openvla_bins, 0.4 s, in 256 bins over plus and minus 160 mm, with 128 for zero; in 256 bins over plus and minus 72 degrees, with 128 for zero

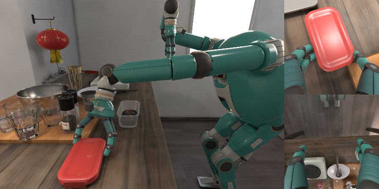R 145 -223 881, -1 94 34, 1 34 -94, 126, tips 0 -75 146, 12 74 147, -12 74 147. L -155 160 498, -20 97 -15, -94 -15 31, 98, tips 0 63 145, 12 -58 147, -12 -46 147. Camera 345, 1 -94 -34

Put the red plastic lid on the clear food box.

128 128 128 128 128 128 255 128 128 128 128 128 128 128 128 128 128 128 128 128 128 128 154 128 105 127 128 146 128 128 146 126
